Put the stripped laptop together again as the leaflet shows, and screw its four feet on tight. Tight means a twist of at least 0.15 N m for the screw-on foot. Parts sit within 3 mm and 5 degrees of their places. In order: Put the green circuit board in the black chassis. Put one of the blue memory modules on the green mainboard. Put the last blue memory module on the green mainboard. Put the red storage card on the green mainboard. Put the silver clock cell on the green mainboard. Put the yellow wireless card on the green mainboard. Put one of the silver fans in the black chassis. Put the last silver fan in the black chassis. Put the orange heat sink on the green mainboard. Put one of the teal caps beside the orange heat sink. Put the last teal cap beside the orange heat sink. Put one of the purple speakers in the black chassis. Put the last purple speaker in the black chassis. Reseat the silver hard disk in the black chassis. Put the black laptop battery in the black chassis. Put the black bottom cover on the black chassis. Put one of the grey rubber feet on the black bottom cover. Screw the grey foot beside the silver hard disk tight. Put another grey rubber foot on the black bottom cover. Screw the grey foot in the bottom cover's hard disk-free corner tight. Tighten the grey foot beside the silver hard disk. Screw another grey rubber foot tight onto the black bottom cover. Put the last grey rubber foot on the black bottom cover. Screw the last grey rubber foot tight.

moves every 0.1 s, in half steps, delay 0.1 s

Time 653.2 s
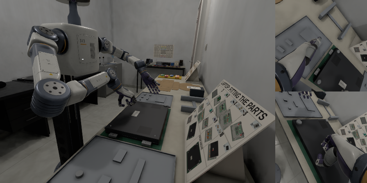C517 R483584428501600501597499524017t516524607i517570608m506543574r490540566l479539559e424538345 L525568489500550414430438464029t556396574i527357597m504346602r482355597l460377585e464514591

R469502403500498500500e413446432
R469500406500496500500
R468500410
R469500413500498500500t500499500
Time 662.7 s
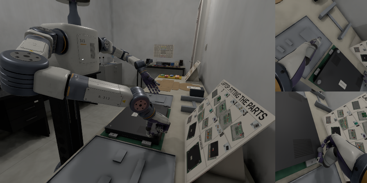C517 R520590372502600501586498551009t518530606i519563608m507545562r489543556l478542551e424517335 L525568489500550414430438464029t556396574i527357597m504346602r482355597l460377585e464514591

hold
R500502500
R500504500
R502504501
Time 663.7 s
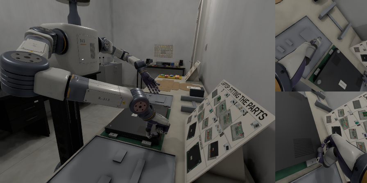C517 R520591372502600501586498551009t518530607i519563608m507545562r489543556l478542551e424518335 L525568489500550414430438464029t556396574i527357597m504346602r482355597l460377585e464514591

hold
hold
R500500503
R500502503
hold
R500504503
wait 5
Rt500503499i500498499m500500501r500500501l500500501
Rt500498500i500504500m500500502r500499502l500500502
Rt499497500i501505500m500500503r500499502l500499502
Rt495498500i505503500r500499502l501499502
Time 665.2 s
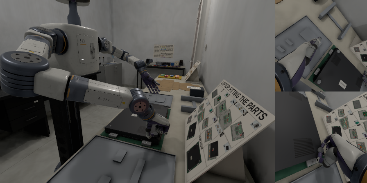C517 R520591372502600501586497551012t517528606i519566608m506545564r490542558l478541553e424518336 L524568489500550414430438464029t556396574i527357597m504346602r482355597l460377585e464514591

Rt492501500i509499500m500500502r500500502
Rt490502500i510496500m500499502l501500502
Rt492503500i506496500r500500501
R501500498t497505499i501495499m500500502r500500501
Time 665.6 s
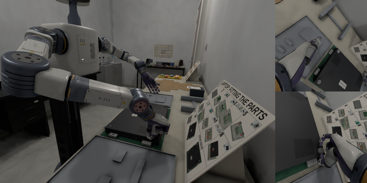C517 R520591373502600501586498551010t507529607i530563608m506544567r490542560l479541555e425518336 L525568489500550414430438464029t556396574i527357597m504346602r482355597l460377585e464514591

Rt503508499i497493498
Rt505509498i495491497r500500501
Rt506507499i496494498l500500501
Rt506505498
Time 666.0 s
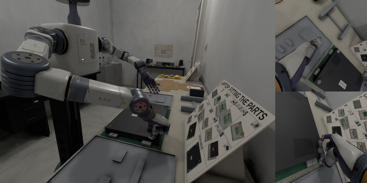C517 R520591372502600501586498551004t507533607i528560608m506545568r490542561l478541555e424518336 L525568489500550414430438464029t556396574i527357597m504346602r482355597l460377585e464514591

Rt507505498i496495498
Rt507505497i495495497m500500501
Rt508505497i495495497
Rt508505496i495494496
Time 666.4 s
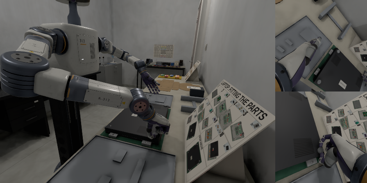C517 R520591372502600501586497551007t511532608i524562609m506545569r490542561l478541556e424518336 L524568489500550414430438464029t556396574i527357597m504346602r482355597l460377585e464514591

Rt508505496i495493496
Rt507506496
hold
Rt502499499i499500499
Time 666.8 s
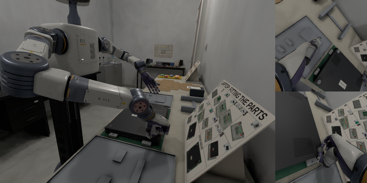C517 R520591372502600501586497551008t518531607i519563609m506545569r490542561l478541556e424518335 L525568489500550414430438464029t556396574i527357597m504346602r482355597l460377585e464514591

Rt502497499i499503499
Rt501497500i499504500
Rt498498500i503503500
Rt492500500i508500500
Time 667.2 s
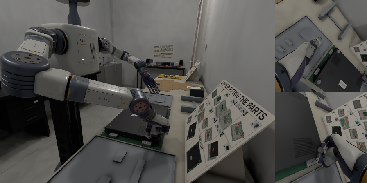C517 R520591372502600501586498551014t518527607i518567608m506545569r490542561l478541556e424518336 L525568489500550414430438464029t556396574i527357597m504346602r482355597l460377585e464514591

Rt488502500i511497500
Rt489503500i510496500
Rt495504499i504495499
Rt501507499i498493499
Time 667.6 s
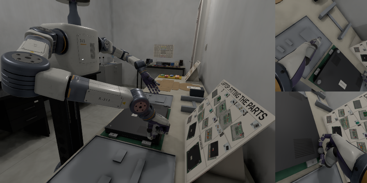C517 R520591372502600501586498551009t506530607i530563608m506545569r490542561l478541556e425518336 L525568489500550414430438464029t556396574i527357597m504346602r482355597l460377585e464514591

Rt505509498i495491497r500500501
Rt506507499
Ri496495498
Rt506505498
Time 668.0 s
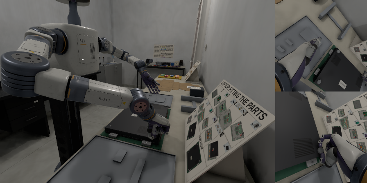C517 R520591372502600501586498551004t508533607i528559608m506545569r490542562l478541556e424518336 L525568489500550414430438464029t556396574i527357597m504346602r482355597l460377585e464514591

Rt507505497i495495497
Rt508505497i495495497
Rt508505497i494495497
Rt508505496
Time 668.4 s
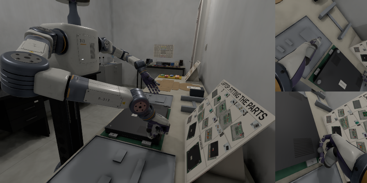C517 R520591372502600501586497551007t512532607i523563609m506545569r490542562l478541556e424518335 L524568489500550414430438464029t556396574i527357597m504346602r482355597l460377585e464514591

Rt507505496i496493496
Rt506506496
Rt503499499i497499499
Rt503498499i499502499
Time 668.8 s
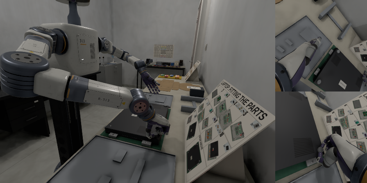C517 R520591372502600501586497551009t518530607i518563608m506545569r490542562l478541556e424518335 L525568489500550414430438464029t556396574i527357597m504346602r482355597l460377585e464514591

Rt502497499i499504499
Rt500498500i502503500
Rt494499500i506501500
Rt489501500i510498500
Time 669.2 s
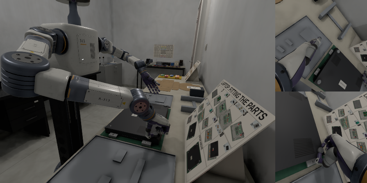C517 R520591372502600501586498551014t517527607i520567608m506545569r490542562l478541556e424518336 L525568489500550414430438464029t556396574i527357597m504346602r482355597l460377585e464514591

Rt488503500i511496500
Rt492504500i506496500
Rt499506499i501494499
Rt504508498i496492498
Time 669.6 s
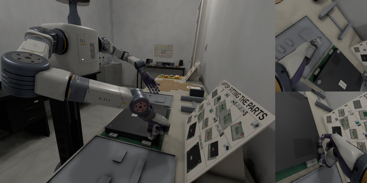C517 R520591372502600501586498551007t506531607i530562608m506545569r490542562l478541556e425518336 L525568489500550414430438464029t556396574i527357597m504346602r482355597l460377585e464514591

Rt506509498i495492498
Rt506506499
Rt506505498
Rt507505498i496495497
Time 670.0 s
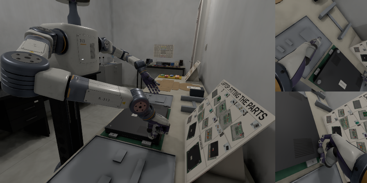C517 R520591372502600501586497551005t508533607i528560608m506545569r490542562l478541556e424518336 L525568489500550414430438464029t556396574i527357597m504346602r482355597l460377585e464514591

Rt507505497i495495496
Rt508505497i494495496
Rt508505496i494494496
Rt508505496
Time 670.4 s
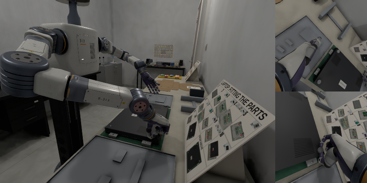C517 R520591372502600501586497551007t514532608i522563609m506545569r490542562l478541556e424518335 L524568489500550414430438464029t556396574i527357597m504346602r482355597l460377585e464514591

Rt507506496i497492496
hold
Rt502499499i499501499
Rt501497500i500504500
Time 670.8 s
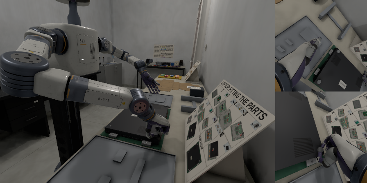C517 R520591372502600501586497551009t519530607i518563608m506545569r490542562l478541556e424518335 L525568489500550414430438464029t556396574i527357597m504346602r482355597l460377585e464514591

Rt500497500
Rt496498500i504502500
Rt491500500i508499500
Rt488502500i511497500
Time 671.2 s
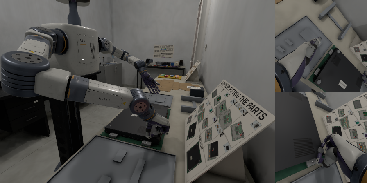C517 R520591373502600501586498551014t515527607i522566608m506545569r490542562l478541556e425518336 L525568489500550414430438464029t556396574i527357597m504346602r482355597l460377585e464514591

Rt491504500i509496500
Rt496505499i503495499
Rt502507498i498493498
Rt505509498i495491497
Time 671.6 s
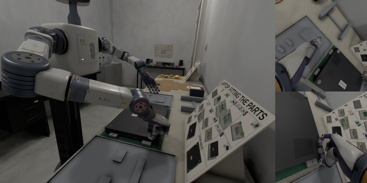C517 R520591372502600501586498551006t506532606i529560607m506545569r490542562l478541556e425518336 L525568489500550414430438464029t556396574i527357597m504346602r482355597l460377585e464514591

Rt506507499
hold
Rt507505498i496495498
Rt507505497i494495497
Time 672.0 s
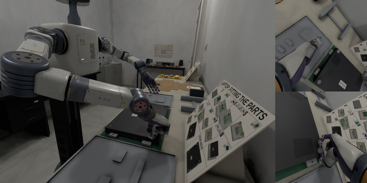C517 R520591372502600501586498551005t508533607i528560608m506545569r490542562l478541556e424518336 L525568489500550414430438464029t556396574i527357597m504346602r482355597l460377585e464514591

Rt508505497i494495497
Rt508505496i494495496
Rt508505496
Rt507506496i496493496
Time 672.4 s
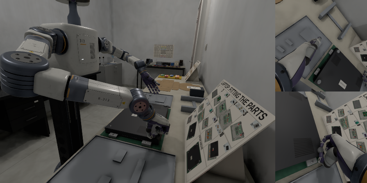C517 R520591372502600501586498551008t515531607i521563609m506545569r490542562l478541556e424518335 L524568489500550414430438464029t556396574i527357597m504346602r482355597l460377585e464514591

Rt506506497
Rt502499499i498499499
Rt501498499i499503499
Rt501497499i500504500
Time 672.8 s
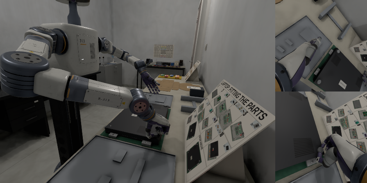C517 R520591372502600501586498551011t518529607i518564608m506545569r490542562l478541556e424518336 L525568489500550414430438464029t556396574i527357597m504346602r482355597l460377585e464514591

Rt498498499i502503500
Rt494500500i507501500
Rt489502500i511498500
Rt489503500i511496500
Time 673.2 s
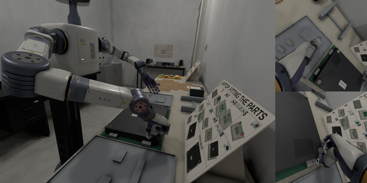C517 R520591373502600501586498551013t513527607i525566608m506545569r490542562l478541556e425518336 L525568489500550414430438464029t556396574i527357597m504346602r482355597l460377585e464514591

Rt493504500i505495500
Rt500506499i500493499
Rt504508499i495492498
Rt505509498i495492497
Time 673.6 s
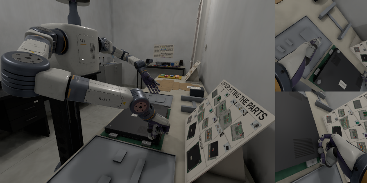C517 R520591372502600501586498551005t507532606i529559607m506545569r490542562l478541556e424518336 L525568489500550414430438464029t556396574i527357597m504346602r482355597l460377585e464514591

Rt506506499i496495498
Rt507505498
Rt507505498i495495497
Rt508505497i495495497
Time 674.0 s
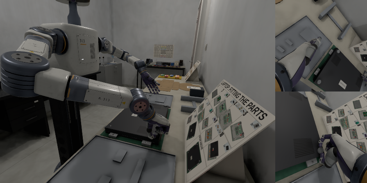C517 R520591372502600501586498551005t509532607i527561609m506545569r490542562l478541556e424518336 L525568489500550414430438464029t556396574i527357597m504346602r482355597l460377585e464514591

Rt508505497i495495497
Rt508505496i495494496
Rt507506496i495493496
Rt506506496
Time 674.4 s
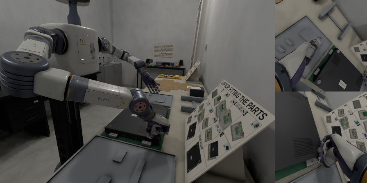C517 R520591372502600501586498551008t516531607i520563608m506545569r490542562l478541556e424518335 L525568489500550414430438464029t556396574i527357597m504346602r482355597l460377585e464514591

Ri499493497
R502502504t502498499i499501499
Rt502497499i500504499
Rt500497500i501504500
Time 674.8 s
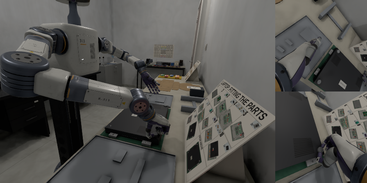C517 R520591372502600501586498551011t518528607i518564608m506545569r490542562l478541556e424518336 L525568489500550414430438464029t556396574i527357597m504346602r482355597l460377585e464514591

Rt496499500i505502500
Rt490501500i509499500
Rt488503500i511497500
Rt491503500i508496500
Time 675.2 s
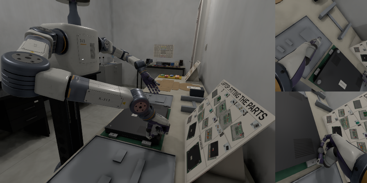C517 R520591373502600501586498551012t510528607i527565608m506545569r490542562l478541556e425518336 L525568489500550414430438464029t556396574i527357597m504346602r482355597l460377585e464514591

Rt497505499i502494499
Rt503508498i497492498
Rt506509498i495491498
Rt506507499
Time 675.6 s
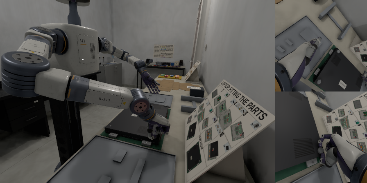C517 R520591372502600501586498551004t507533607i529559607m506545569r490542562l478541556e425518336 L525568489500550414430438464029t556396574i527357597m504346602r482355597l460377585e464514591

Rt506506498i496495498
Rt507505497i495496497
Rt507505497i494496497
Rt508505497
